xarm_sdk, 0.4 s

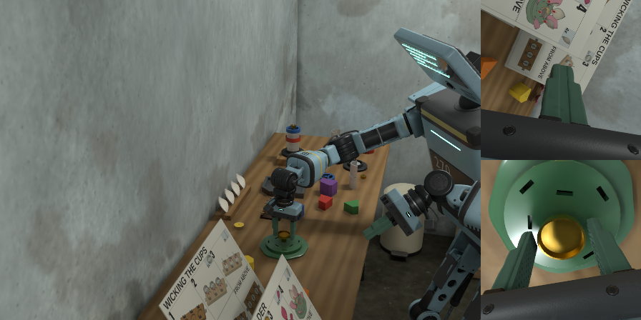R 604 -172 56, 0 2 -100, 75 -66 -1, 53. L 531 333 341, 82 -7 -57, 57 -4 82, 0. Base. Camera 1086 1482 1096, -18 -90 -40, -98 21 -2
right.set_servo_cartesian([604.0, -171.8, 56.1, -179.4, -0.8, 48.8])
right.set_gripper_position(408)
left.set_servo_cartesian([531.0, 332.8, 340.7, 124.5, 0.4, 85.1])
left.set_gripper_position(0)
base.move(0.0, 0.0, 0.0)

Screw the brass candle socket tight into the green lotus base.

right.set_servo_cartesian([604.5, -172.2, 56.7, -179.9, -1.0, 83.8])
base.move(-0.1, -0.1, 0.0)
